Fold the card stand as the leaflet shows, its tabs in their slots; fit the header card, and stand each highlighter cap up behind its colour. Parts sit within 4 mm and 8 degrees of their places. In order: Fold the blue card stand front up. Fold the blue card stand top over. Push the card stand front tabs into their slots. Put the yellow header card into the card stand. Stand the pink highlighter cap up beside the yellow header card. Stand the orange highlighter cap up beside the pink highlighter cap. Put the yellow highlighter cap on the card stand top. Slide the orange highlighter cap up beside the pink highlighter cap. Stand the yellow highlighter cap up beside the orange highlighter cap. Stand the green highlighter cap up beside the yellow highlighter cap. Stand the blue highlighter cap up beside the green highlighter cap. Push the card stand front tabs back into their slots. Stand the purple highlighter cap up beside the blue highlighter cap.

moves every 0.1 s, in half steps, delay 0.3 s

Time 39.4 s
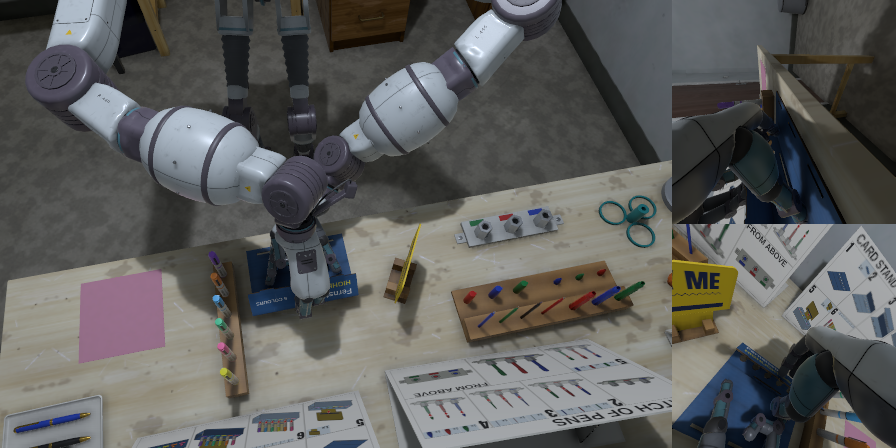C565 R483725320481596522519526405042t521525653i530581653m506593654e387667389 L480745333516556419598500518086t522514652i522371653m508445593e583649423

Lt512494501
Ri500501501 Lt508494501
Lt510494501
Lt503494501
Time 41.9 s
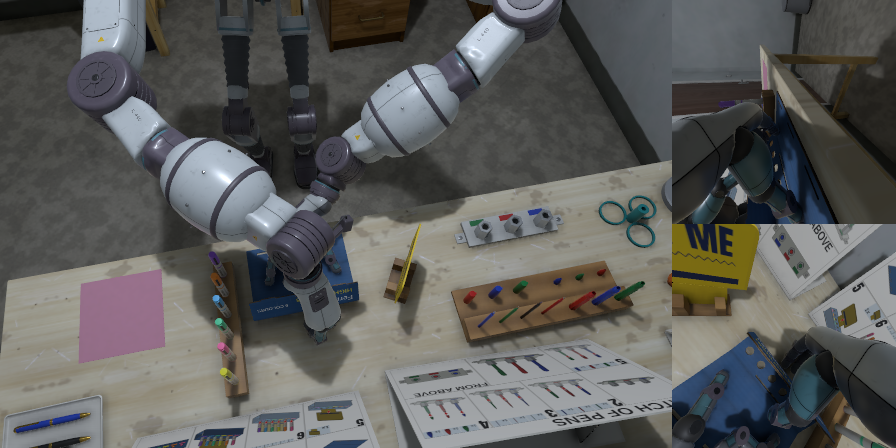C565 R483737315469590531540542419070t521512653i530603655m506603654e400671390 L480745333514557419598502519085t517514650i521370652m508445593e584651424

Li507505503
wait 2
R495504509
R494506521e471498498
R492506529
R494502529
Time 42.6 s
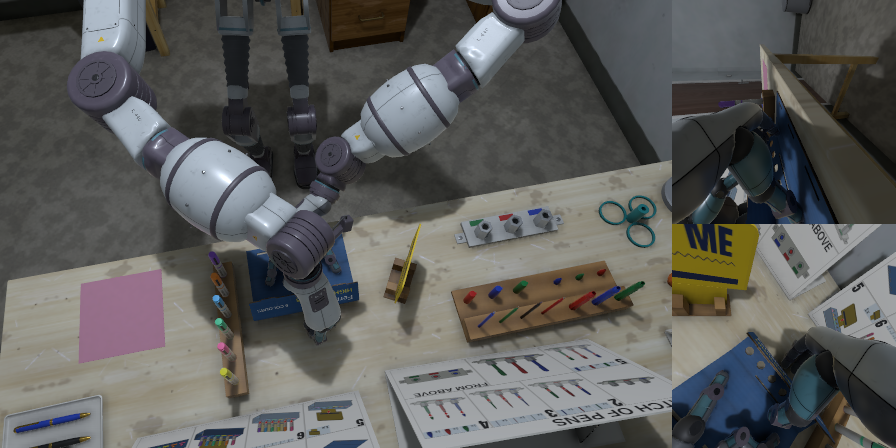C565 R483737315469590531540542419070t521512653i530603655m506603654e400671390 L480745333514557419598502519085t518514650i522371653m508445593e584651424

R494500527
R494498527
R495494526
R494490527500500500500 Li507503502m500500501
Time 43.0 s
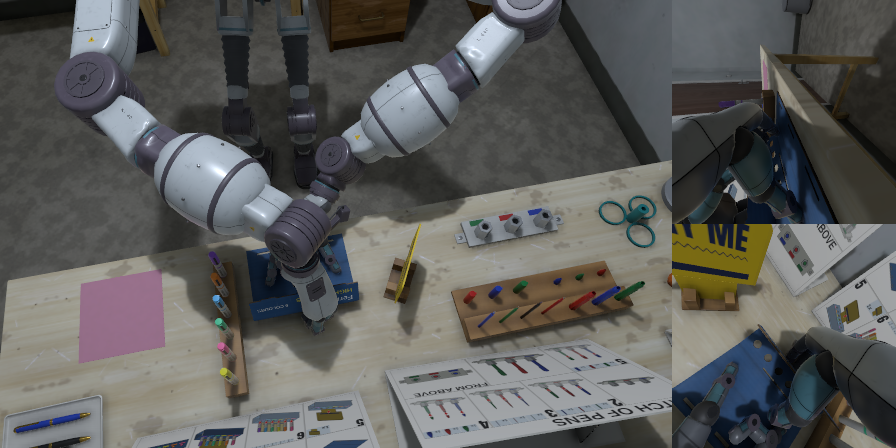C565 R482737320469590531540541418070t521512653i530603655m506603654e394671390 L480745333514557419598502519085t518514650i522371653m508445593e584651424

R496490528t502494500
R496492528504500501500t502495500
R496496522508500502500t500499500i500497499
R499498516510500503500i500495499
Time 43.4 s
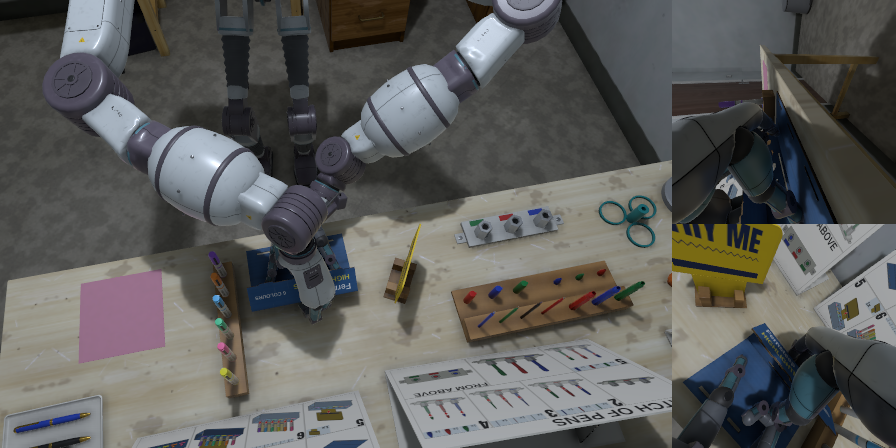C565 R481735325469590530540541418068t520516653i530605655m506603654e389671390 L480745333514556419598502519085t517514650i521371653m508445592e584651424

R502504494502500501500
R506510473495500496500i501494500
R507516460493500496500i501494500e513500499
R509520463i500495500e514500502
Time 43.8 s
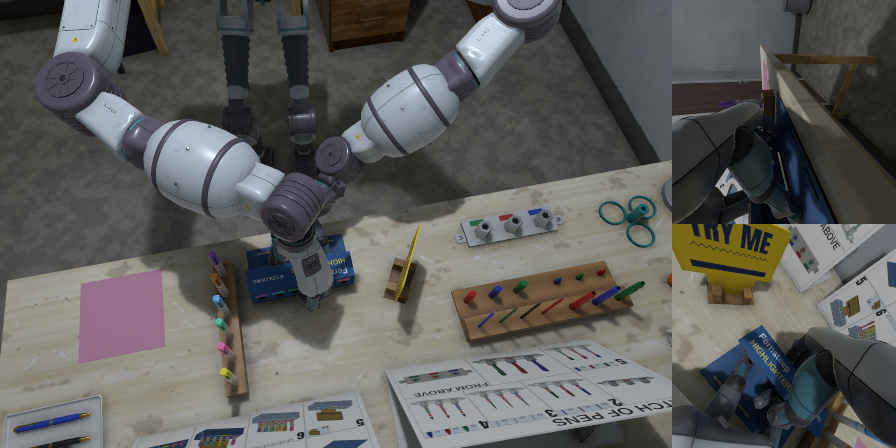C565 R480733330469589532539543419073t521512653i529607654m506604654e386671390 L480745333515557419598502519085t517514650i522370653m508445593e584651424

R505514476498498499500i500496501
R501510488498498499500
Rt500503500i500499501
R499506496t500504500
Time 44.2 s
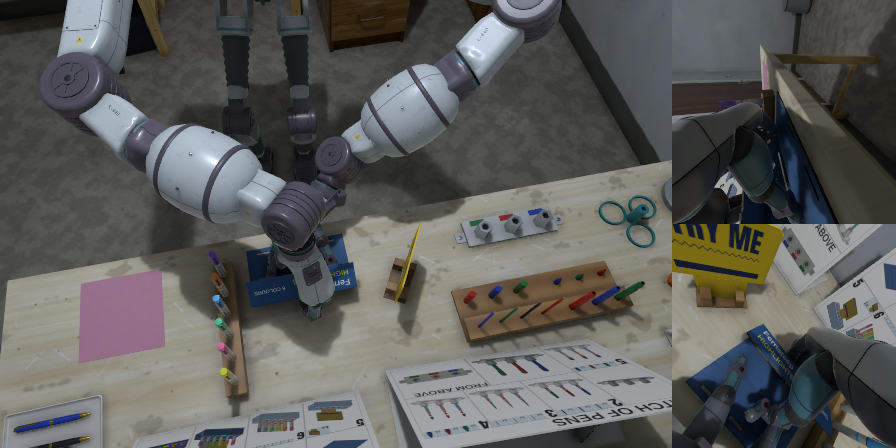C565 R481735325470591530540540417070t521512653i530602654m506603654e389671390 L480745333515557419598502519085t517514650i522370653m508445593e584651424

Rt500505500i500501500
R502506494504500501500t500506500 Lm501501499
R503508488513500506500
R504508487515500506500t500507500i500500499 L503512497
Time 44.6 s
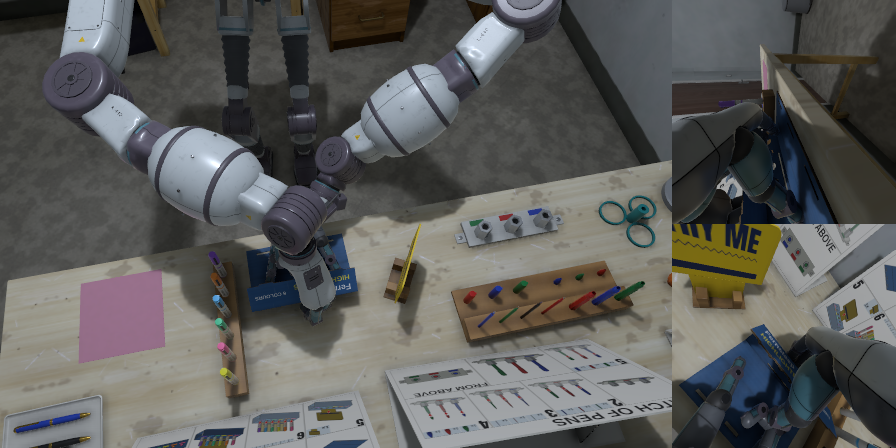C565 R481736324470591529541539418073t522509653i530601655m506603654e389671390 L480745333515557419598502519085t517513650i521370653m508445594e584651424

R503506490509500505500i500501499 L503500497m500500499
Rt500501500 L501486496
R499500498t500499500i500501500 L500478500t501496501
Rt500497500 L500474500t504497501i503505502m499500500
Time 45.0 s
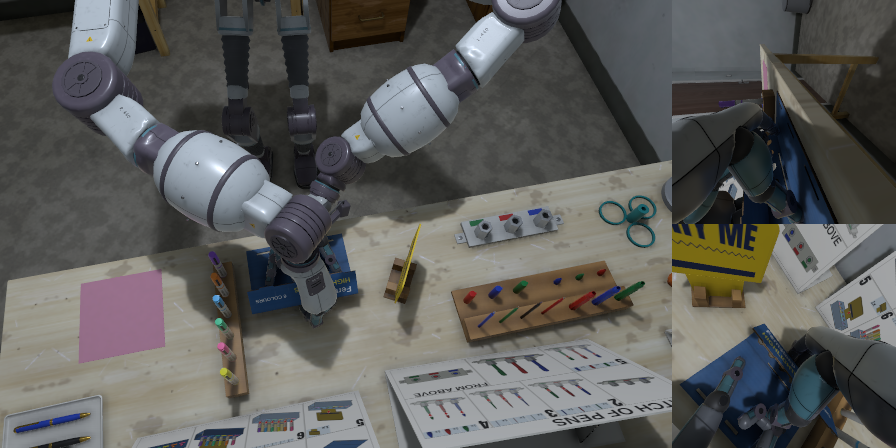C565 R482736323468588535539546420068t522514653i530602655m506603654e395671390 L480745333515557419598502519084t518513650i522370653m509446593e584651424

L500478500t501502501i498500500
Rt500497500 L497486512t498504500i494497498
L488496534t498504500m500500501
Rt500498500 L481502561t501503500i496497499
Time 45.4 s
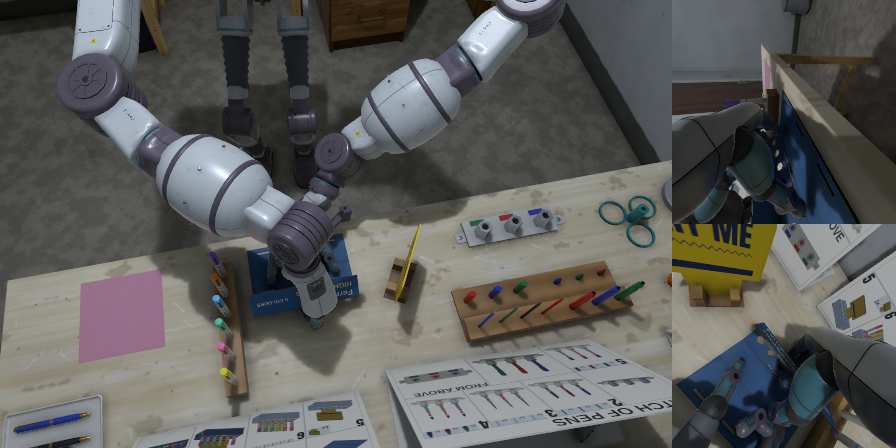C565 R481737322467587536539547421067t521516653i530603654m506603654e396671389 L481741333515557420598501519079t523509651i528374655m509446592e584646424

L474504578500502500500t499501500
L478512571t499500500
L488526540
L496538513i500499500e485512485
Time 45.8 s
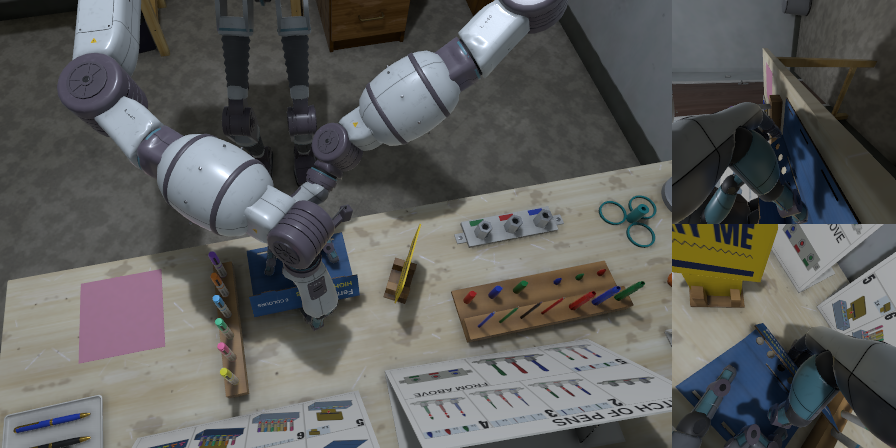C565 R482737322467587536539547421070t521513653i530603654m506603654e396671390 L479740339515557420598501519083t523514652i522375654m508446593e585645425

L498540499e481504480
L498530499e485506485
L500522500e495508495
Lt506498501e497510497
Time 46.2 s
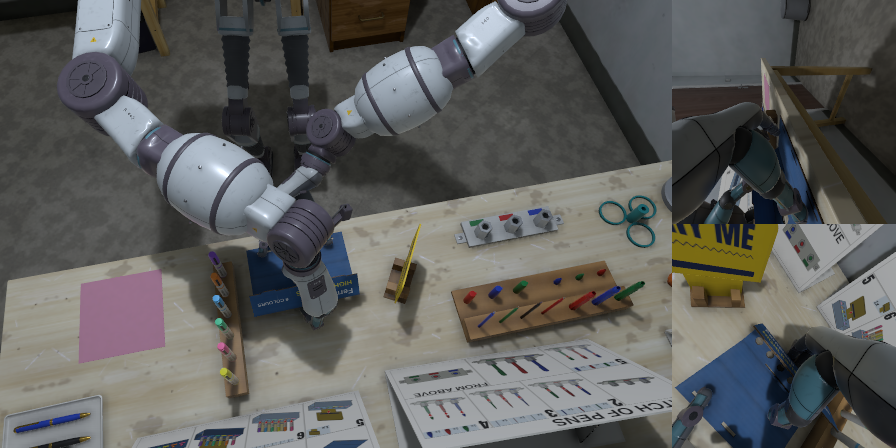C565 R482737322467587536539547421070t521513653i530603654m506603654e396671390 L476744349515557419598501519085t522514652i522371653m508446593e585648425

L503516497t508498502i505499501
Lt510497502i506499501
Lt511497502i507499501
Lt512497502i507499501
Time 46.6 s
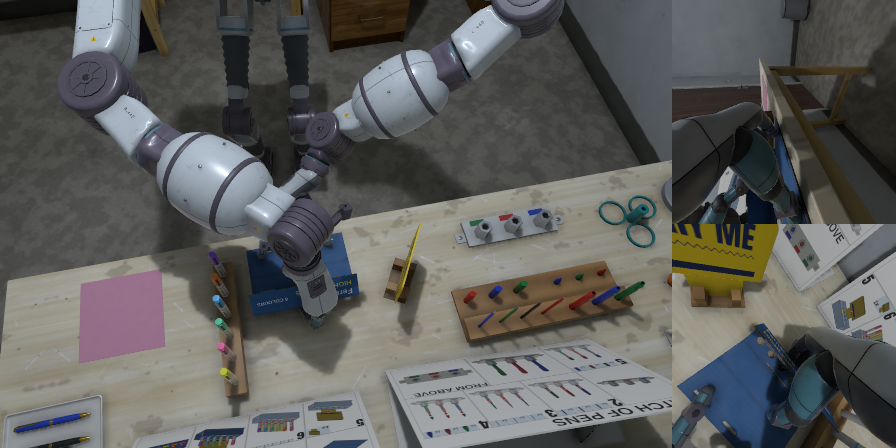C565 R482736323467587536539547421070t521513653i530603654m506603654e396670390 L475746349515557419598501519086t515516651i518371652m508446593e583648423

R501502498 Lt513496502i508499501
R499500498 Lt513496502
Lt514496502
Lt514496502i507499501
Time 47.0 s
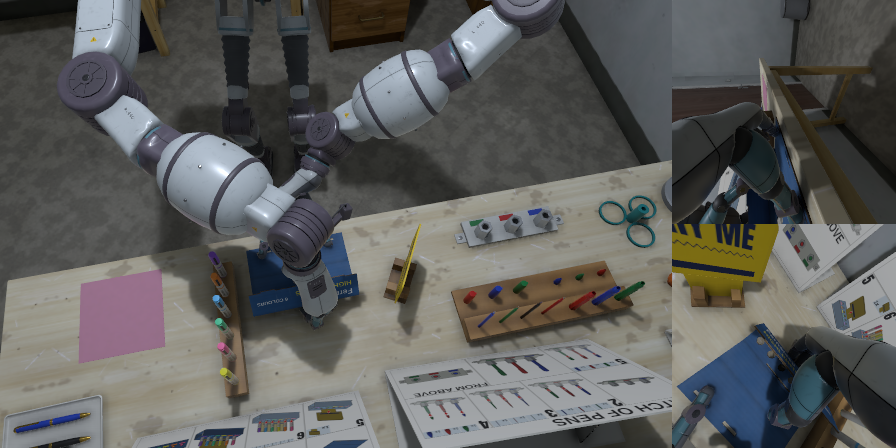C565 R482736323467587536539547421070t521513653i530603654m506603654e396671389 L475746349515556419598501519086t516515651i519371652m508446593e583648423

Ri500500501 Lt515495502i508499501
hold
R500502500 Lt516495502
R498502506496498499500
R496500515493498496500
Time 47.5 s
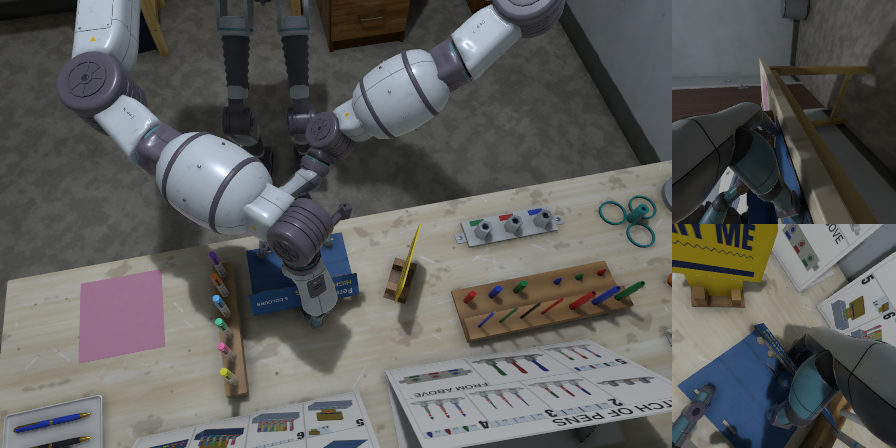C565 R481736323467587536539547421070t521513653i530603654m506603654e395671389 L475745349515556419598501519086t518515651i520370653m508446593e583648423

R494498521491498495500 Lt516494503
R493494525491500495500 Lt517494503i508499501
R495494526491500495500i500499499
R495496526493500494500e458498502 Lt517493503
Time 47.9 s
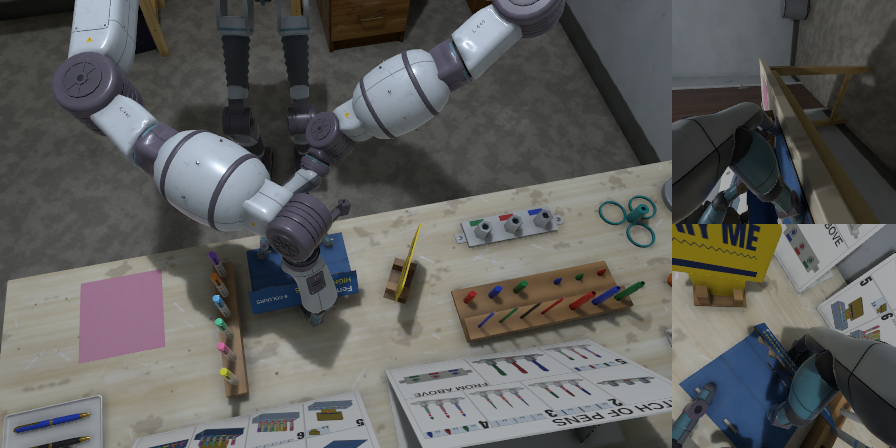C565 R481736324468589533540544420071t521513653i530604655m506603654e392671389 L475745349515556419598501519086t519515651i521371653m508446593e583647423

R495500524i500496499
R495502519499500498500 Lt517493502
R498504514i500493500
Ri501492500 Lt517493502i507501501
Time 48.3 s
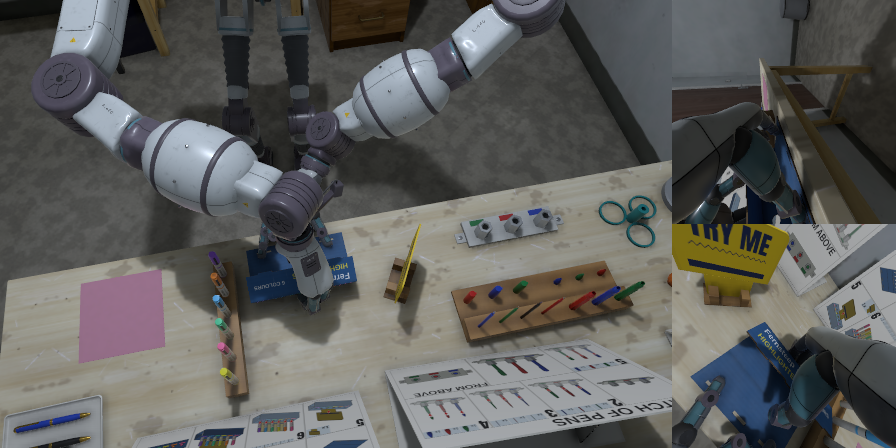C565 R480734329471592526541537417072t521513653i529607654m506603654e383671390 L476745349515556419598501519086t520515651i522370652m508446593e583647423

Ri501491501 Lt518492502
Ri501490501
Ri501489501 Lt518492503
Ri501489500
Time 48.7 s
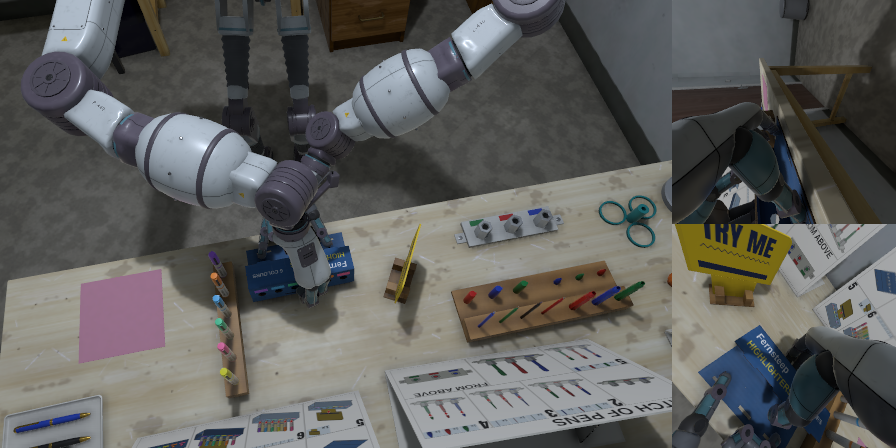C565 R479734332472593525542535416073t521513653i529608654m506603654e380671390 L476745349515556419598501518086t520515651i522370652m508446593e583647423

Ri502489500 Li507502501
hold
Ri501490500 Lt518491502
Li507503502
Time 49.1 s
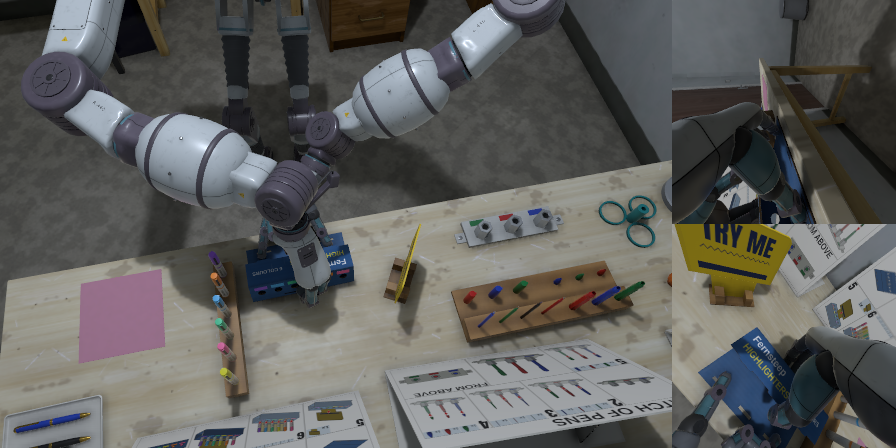C565 R479734332472593525541535416072t521513653i529605655m506603654e380671390 L476745349515556419598500518086t521515652i522370652m508446593e583647423

Ri501490499 Lt519491503i507505503
Li507507503
Lt518491503i507508503
Ri500493500 Lt518490503i507508503
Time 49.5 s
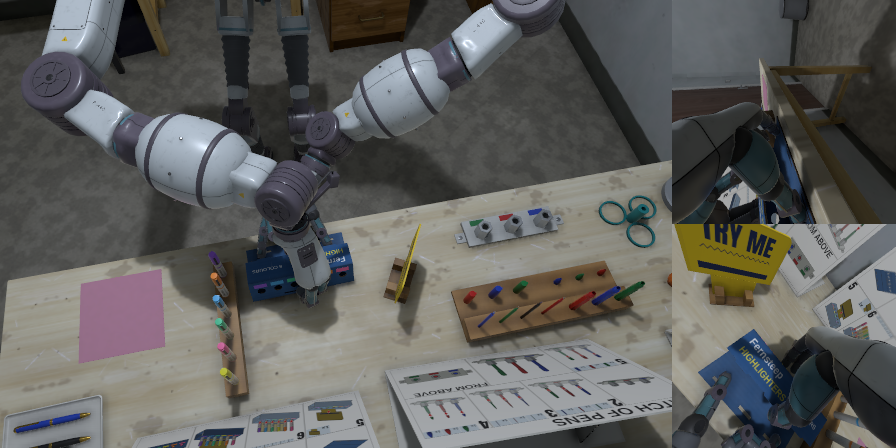C565 R479734332472593525541535416071t521513653i530603655m506603654e380671390 L476745349515556419598500518086t521515651i522369652m508446593e583647423

Li507509503
hold
Ri500493500 Lt518489503i507510503
Ri500494500 Li506511503
Li506512504
